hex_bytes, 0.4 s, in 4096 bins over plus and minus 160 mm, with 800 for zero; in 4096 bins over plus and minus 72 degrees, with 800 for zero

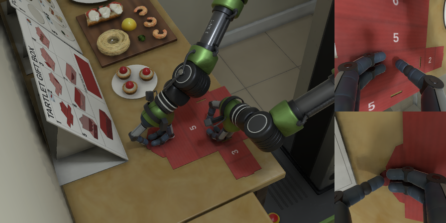R -112 1010 690, -25 96 -11, 88 28 39, 4, tips 0 -18 129, 12 3 128, -12 4 128. L 60 988 731, -41 84 36, -25 -48 84, 15, tips 0 17 145, 12 -16 147, -12 -14 146. Base. Camera 1014, -5 78 62, 100 7 0

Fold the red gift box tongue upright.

7FD82C7D280B7FE7FEFFF8008008008008008008008008007FC8047FF800800800B628008008008008008008007F17FB800800800
